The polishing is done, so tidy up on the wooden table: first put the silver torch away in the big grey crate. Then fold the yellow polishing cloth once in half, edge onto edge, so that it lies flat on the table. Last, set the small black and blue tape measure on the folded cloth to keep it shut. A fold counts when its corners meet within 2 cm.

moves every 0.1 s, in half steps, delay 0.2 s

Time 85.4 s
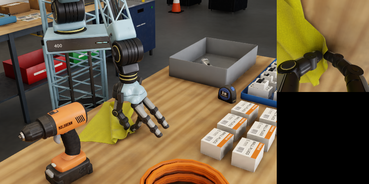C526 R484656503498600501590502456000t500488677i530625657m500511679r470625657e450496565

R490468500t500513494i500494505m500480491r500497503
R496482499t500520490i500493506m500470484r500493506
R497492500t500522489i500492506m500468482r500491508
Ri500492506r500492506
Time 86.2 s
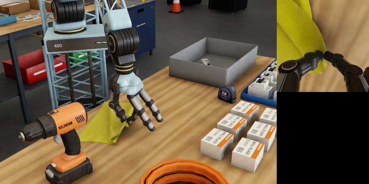C526 R481648502499600500590501456000t500489677i530612667m500510679r470610669e446491568

R485482496498486499500i500492505r500501499
R475470496500478497500i500492505
R465462494500472497500i500492504
R459458491499466494500
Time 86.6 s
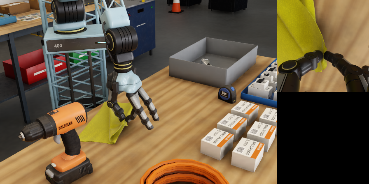C526 R480645502499600500593501462000t500489677i530603672m500510679r470604673e444490569

R454462491499464494500
R452470491499462494500i500497501
R452482494501462496500
R452490494501462496500e451492498
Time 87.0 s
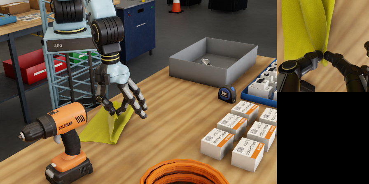C526 R470637500503600499599497490000t500489677i530596676m500510679r470603674e430484571

R453498492501464496500
R453506492501464496500
R455516493501462496500
R456524492502462494500
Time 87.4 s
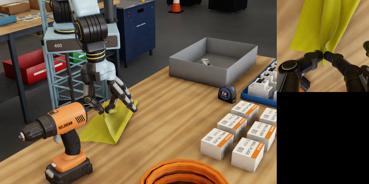C526 R460636498506600501598494517000t500489677i530594676m500510679r470603674e420483569

R460530493502464494500
R462536494502464494500
R466538495501466496500
R472538494501470496500
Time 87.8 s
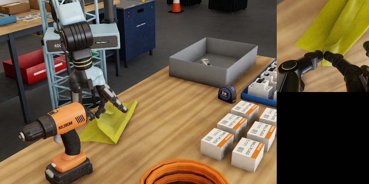C526 R452642497509599505590489542000t500489677i530594676m500510679r470603674e409488564

R478540496501472498500
R482542497501476498500
R486536499501482498500
R488528499501486498500
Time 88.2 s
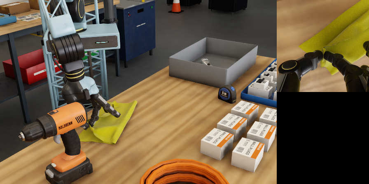C526 R448649496510599507580487558000t500489677i530594676m500510679r470603674e404493559

R493514500
R498506499
hold
hold
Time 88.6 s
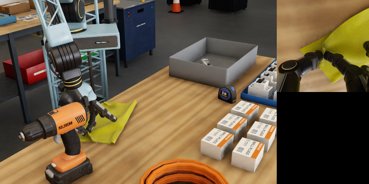C526 R446654496510599509575486565000t500489677i530594676m500510679r470603674e401497555

R500500500500498500500
hold
hold
Rt500517491i500504498m500473486r500509494
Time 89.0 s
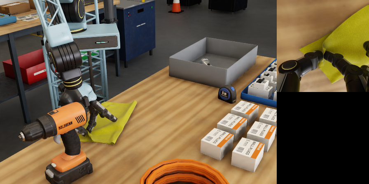C526 R446654496510599509575486565000t500489677i530594676m500510679r470603674e401497555

Rt500500496i500515492m500493494r500508495
Rt500484499i500526485m500514499r500515489
Rt500480499i500521487m500520499r500519485
Rt500478501i500515488m500523501
Rt500487501i500505495m500513501r500512490
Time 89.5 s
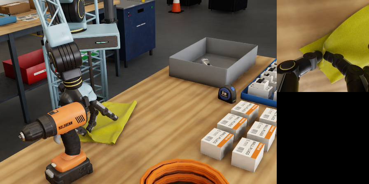C526 R446654496510599509575486565001t500486675i530608669m500511677r470609669e401497555

Rt500495500i500505496m500504500r500505496
Rr500504497
Ri500505496r500501499
Ri500505496r500501499
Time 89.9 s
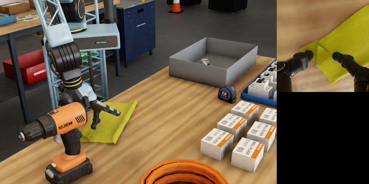C526 R446654496510599509575486565041t500467676i530618663m500531678r470623658e401497555

R500498500499500502500
R500494500496500505500
R498488499494500508500
R496484499491500508500r500502498
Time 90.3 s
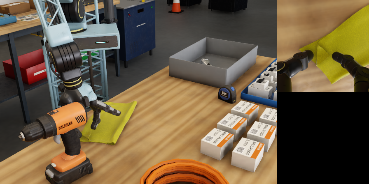C526 R446654496510599508575487565040t500467676i530624658m500531678r470623658e402497555

R497476498490500510500
R497466498490502513500
R498466499493500510500
R500474503
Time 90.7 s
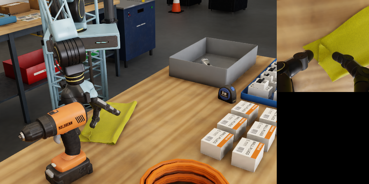C526 R445651495504600503575494566040t500467676i530624657m500531678r470623659e406493559

R501472508
R505458514
R508446519
R508442516
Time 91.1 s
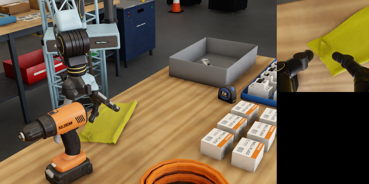C526 R445645495500600500575500566040t500467676i530625657m500531678r470623659e410488564

R508452513
R506468509
R502484507
hold
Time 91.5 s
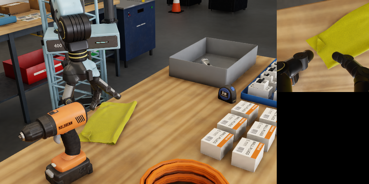C526 R446634499500600500575500566040t500467676i530625657m500531678r470623659e409481571

hold
Rt500499500m500501500
R500510497t500495500m500504500
R501522496499502502500
R502542491
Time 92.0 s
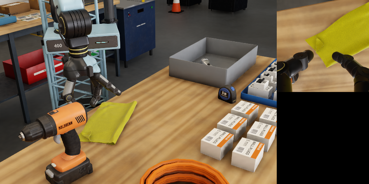C526 R447632500500600500575500566040t500467676i530625657m500531678r470623659e409481572

R503556490498504503500
R503566490498504503500
R503566490498504503500
R500562493
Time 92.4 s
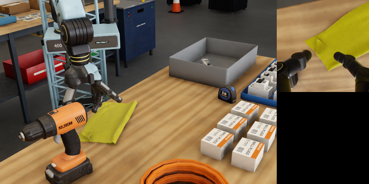C526 R447639498499600499576501565048t500463676i530625657m500535678r470623659e411484568

R498554493
R489538492498500499500
R479520484
R471508478
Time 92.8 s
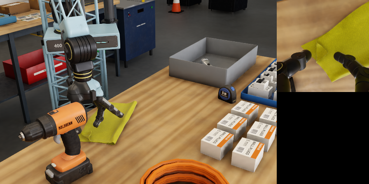C526 R447652496498600499578503563048t500463676i530625657m500535678r470623659e415492560

R468502476
R468500476
R468498476
R469500474
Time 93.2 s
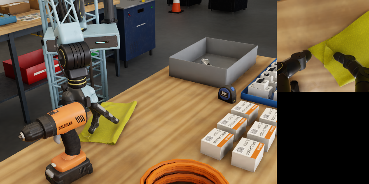C526 R441655492498600498578502563048t500463676i530625657m500535678r470623659e410495557

R469500474
R469496474
R471490478
R478472483e493490510
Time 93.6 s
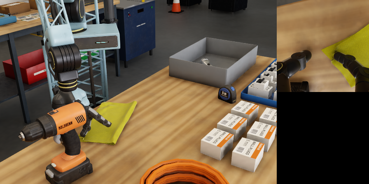C526 R436655487498600498578502563049t500463676i530625657m500535678r470623659e407496555

R489452492e498476523
R505434504
R516430515
R523430520
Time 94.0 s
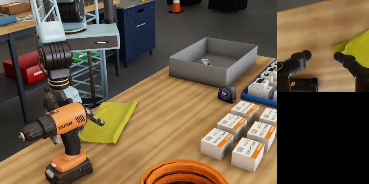C526 R431650483498600498578502563049t500463676i530625657m500535678r470623659e405494557

R527436520
R522452517
R514470511
R505486504
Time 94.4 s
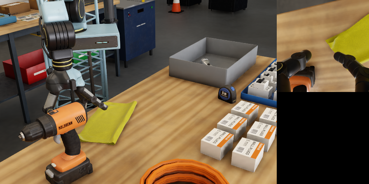C526 R435636487498600498578503563049t500463676i530625657m500535678r470623659e406486566

hold
hold
hold
hold
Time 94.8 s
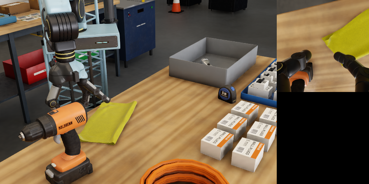C526 R437631488498600498578503563049t500463676i530625657m500535678r470623659e406484569

Rt500497501i500499501m500503501r500501499
Rt500485505i500491508m500515504r500494505
Rt500464505i500479515m500536504r500482512
Rt500452500i500475517m500543501r500473516
Rt500460497i500479512m500540496r500478512
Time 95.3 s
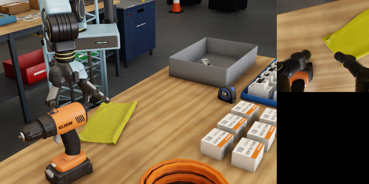C526 R437632488498600498578503563056t500459677i530623659m500539679r470621661e406484568

Ri500491504
Rt500488497i500500499m500512497r500494502
Rt500492497i500503497
Rt500495498i500503498
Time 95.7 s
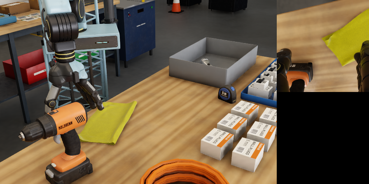C526 R437632488498600498578503563148t500414678i530592679m500586679r470593677e406484568

R503496502t500501499i500497498m500496500r500496500
R509486504t500506499i500495497m500492500r500493500
R520470510t500510500i500492497m500490500r500490500
R534450515t500511499i500494497m500490499r500490499
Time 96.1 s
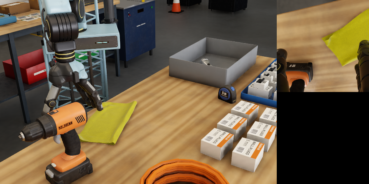C526 R437631488498600498578503563152t500408676i530588681m500589678r470590678e406484569

R549434525t500510500i500493499m500490500r500490500
R563424530t500508500i500492500m500489500r500490500
R570430533500510500500t500507500i500490500m500489500r500489500
R572448531500528500500t500506500i500489500m500489500r500489500
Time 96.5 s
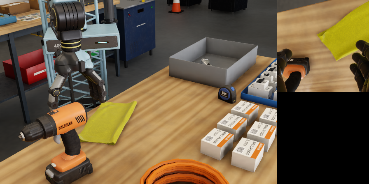C526 R444622491498600498578503563132t500420676i530578678m500576678r470577678e409479575

R570468533501544498500t500507500i500489500m500489500r500489500
R572482531501554498500t500507499i500489500m500489500r500489500
R572490534501558498500t500508499i500489500m500488500r500489500
R575496534501560498500t500508499i500488500m500488500r500488500
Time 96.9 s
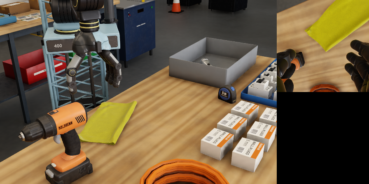C526 R460610499498600498590503544108t500429677i530564678m500561678r470562678e418473584

R576498535501560498500t500509500i500488500m500488500r500488500
R575500534501560498500t500510500i500488500m500489500r500488500
R576500535501560498500t500510500i500489500m500495500r500495500
R576500535500560497500t500511500i500495500m500496500r500495500
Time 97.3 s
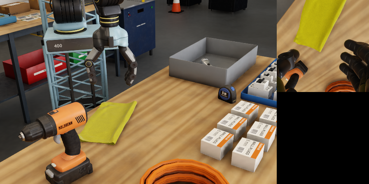C526 R475609506498600499600502502086t500438676i530550678m500547678r470548678e428472587

R576500535500560497500t500510500i500496500
R575500537500560497500t500511500
R575500537501560498500t500502500i500497500m500498500r500498500
R576500535500560500500t500507499i500495499m500495499r500494499
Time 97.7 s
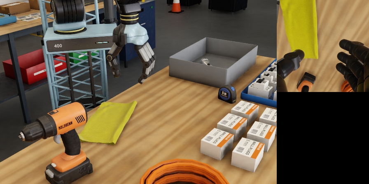C526 R489610513499600500593501464071t500448676i530543678m500542678r470543678e435472590

R576500535500560500500t500502500i500499500m500499500r500499500
R576502535500562497500t500503500r500499500
R576502535500560497500t500502500i500502500m500502500r500502500
R581502539500558497500
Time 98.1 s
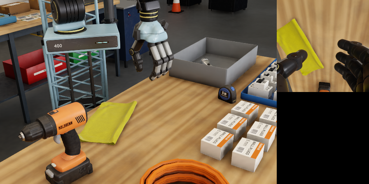C526 R505610520499600500570501428061t500455676i530539678m500539678r470539678e445473593

R589504542500558500500t500501500
R596504545500556500500m500501500r500501500
R601506549500554500500
R602506547498554499500
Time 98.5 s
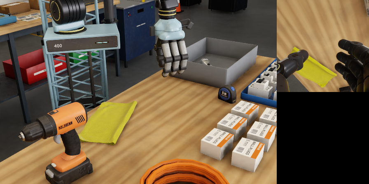C526 R522610528500600500533500406061t500456676i530541678m500541678r470541678e456475597

R604506548500554497500
R604506548501554498500
R601508549500554500500
R601508549498554499500
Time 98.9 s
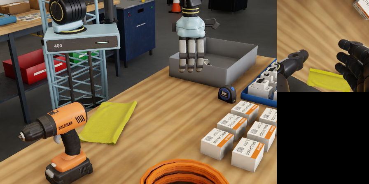C526 R543611538500600500494500400062t500456676i530541678m500541678r470541678e469480602

R601508549498556499500
R602510547501556498500
R595524544501552498500
R582544537498548499500
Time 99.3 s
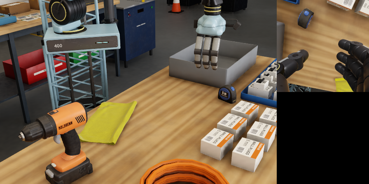C526 R564613549499600500456500410062t500456676i530541678m500541678r470541678e483487608

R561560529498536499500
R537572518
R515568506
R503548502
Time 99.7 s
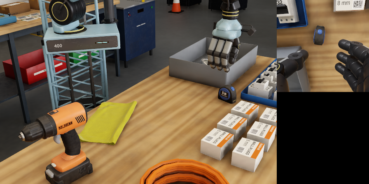C526 R582623557499600500427499431062t500456676i530541678m500541678r470541678e498499613

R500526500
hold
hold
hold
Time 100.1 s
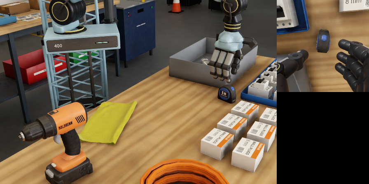C526 R583632558500600500427500431062t500456676i530541678m500541678r470541678e501502612

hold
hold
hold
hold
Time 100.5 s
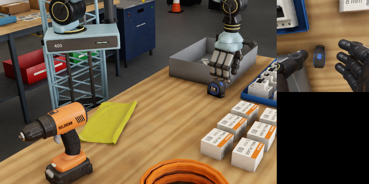C526 R583632558500600500427500431062t500456676i530541678m500541678r470541678e501502612

R493500510500502500500
R487500520500504500500
R474498541500504500500
R462498557500506500500
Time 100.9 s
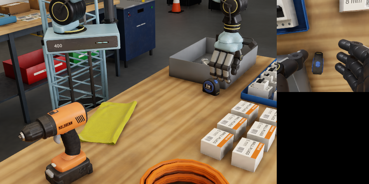C526 R583632558500600500427500432062t500456676i530541678m500541678r470541678e500502612

R456500565500508500500
R457498563500506500500
R468500549500504500500
R480500530502504501500
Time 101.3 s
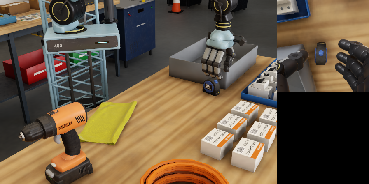C526 R576632569500600500424500435062t500456676i530541678m500541678r470541678e496495618

R490500513
R498500503
hold
hold
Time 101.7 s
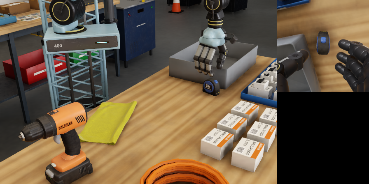C526 R571632576500600500422500437062t500456676i530541678m500541678r470541678e493491622

R499510502
R495522504500498500500
R494542505
R494554505500498500500
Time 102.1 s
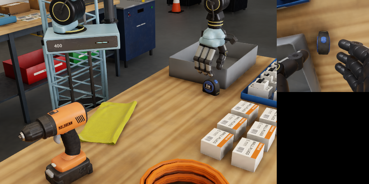C526 R571633576500600500423500437062t500456676i530541678m500541678r470541678e494491622

R495558504
R499550502
R499538502
R500528503
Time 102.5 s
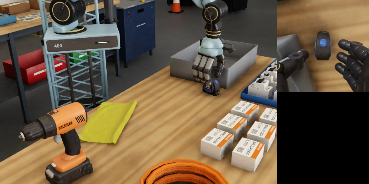C526 R570644577500600501423500436061t500457676i530541678m500541678r470541678e497495620

hold
hold
R500500500
hold
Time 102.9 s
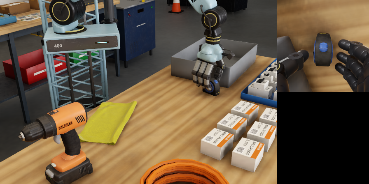C526 R570649577500600501423501436061t500457676i530541678m500541678r470541678e500498619

Rt500501500i500499500m500499500r500499500
Rt500505500i500495500m500495500r500495500
hold
Rt500505500i500495500m500495500r500495500
Rt500505500i500495500m500495500r500495500
Rt500505500i500495500m500495500r500495500
Rt500505500i500495500m500495500r500495500
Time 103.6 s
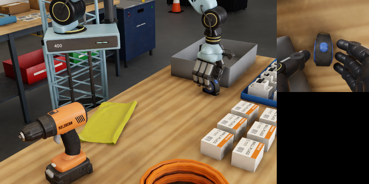C526 R570649577500600501423500436053t500461676i530537678m500537678r470537678e500498619

Rt500505500i500495500m500495500r500495500
Rt500505500i500495500m500495500r500495500
Rt500505500i500495500m500495500r500495500
Rt500505500i500495500m500495500r500495500
